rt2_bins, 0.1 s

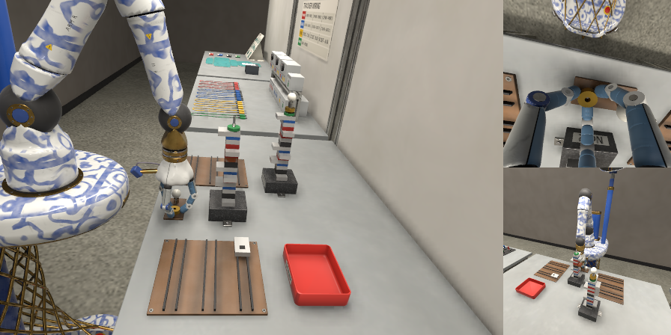R 347 39 20, -1 1 -100, 30 95 1, 25, tips 0 -20 145, 18 11 146, -17 10 146. Base. Camera 441 -706 513, 12 89 -43, 99 -8 10

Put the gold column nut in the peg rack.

0 128 128 128 128 128 128 206 128 128 128 128 129 128 127 129 128 128 128 128
